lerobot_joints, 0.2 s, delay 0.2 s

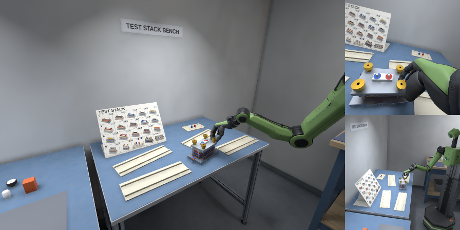R joints 14 17 99 -75 57, 581 -286 110, 27 24 -93, 66 -75 0, 15, tips 9 32 123, 25 63 125, 3 61 124, -10 43 56. Torso joints 790. Base. Camera 539 613 559, 32 -89 -32, -94 -34 1
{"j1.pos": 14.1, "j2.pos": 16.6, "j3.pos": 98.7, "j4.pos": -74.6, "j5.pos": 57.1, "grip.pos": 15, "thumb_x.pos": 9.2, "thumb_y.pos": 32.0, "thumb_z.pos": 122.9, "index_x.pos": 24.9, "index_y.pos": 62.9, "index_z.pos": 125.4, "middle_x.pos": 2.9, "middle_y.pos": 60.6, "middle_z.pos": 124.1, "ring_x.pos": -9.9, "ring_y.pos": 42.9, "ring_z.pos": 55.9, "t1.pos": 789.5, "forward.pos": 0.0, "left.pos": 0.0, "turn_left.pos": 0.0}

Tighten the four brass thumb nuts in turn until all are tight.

{"j1.pos": 14.2, "j2.pos": 16.8, "j3.pos": 98.7, "j4.pos": -74.5, "j5.pos": 57.7, "grip.pos": 23, "thumb_x.pos": 6.9, "thumb_y.pos": 28.6, "thumb_z.pos": 123.1, "index_x.pos": 24.6, "index_y.pos": 65.1, "index_z.pos": 125.5, "middle_x.pos": 4.8, "middle_y.pos": 67.4, "middle_z.pos": 124.6, "ring_x.pos": -9.9, "ring_y.pos": 42.1, "ring_z.pos": 56.4, "t1.pos": 789.6, "forward.pos": 0.0, "left.pos": 0.0, "turn_left.pos": 0.0}
